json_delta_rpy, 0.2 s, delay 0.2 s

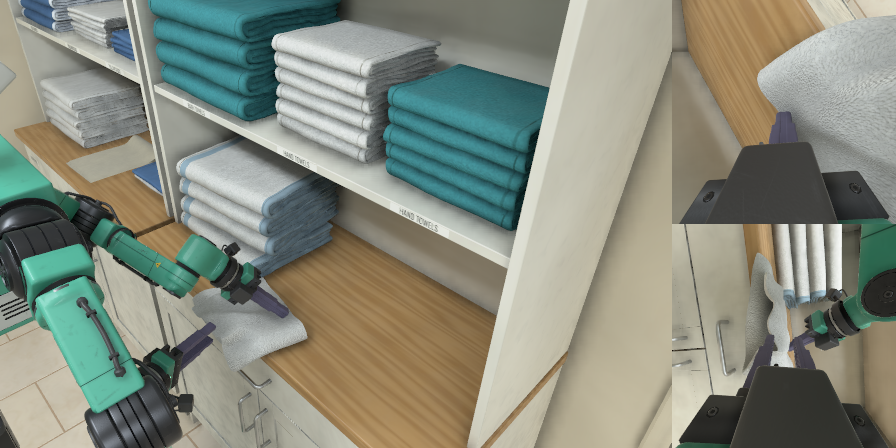R 304 -139 43, 94 31 -13, 20 -19 96, 28. L 467 -175 29, 55 -40 -74, -59 44 -68, 0. Camera -37 -865 810, 58 60 -55, 72 -69 0

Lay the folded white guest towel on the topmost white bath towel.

{"right": {"position": {"x": 0.2, "y": -0.4, "z": -0.1}}, "left": {"position": {"x": 11.7, "y": -9.7, "z": -0.2}, "rotation": {"roll": -0.7, "pitch": -0.9, "yaw": -0.7}}}
